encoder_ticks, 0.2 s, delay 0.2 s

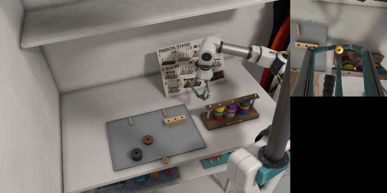R joints 100 46 -84 93 -88 98 -7, 567 -183 119, 0 0 -100, -59 -81 0, 23, tips 0 -15 198, 16 11 199, -16 11 199. Torso joints 255. Base. Camera -201 530 1133, 65 -31 -70, -49 -87 -7
3187,2574,1095,3102,1047,3166,1968,23,0,-15,198,16,11,199,-16,11,199,255,0,0,2048

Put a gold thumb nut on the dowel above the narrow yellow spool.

3212,2602,1121,3181,1083,3208,1804,8,0,-2,194,-1,-1,193,1,-2,192,255,0,0,2048
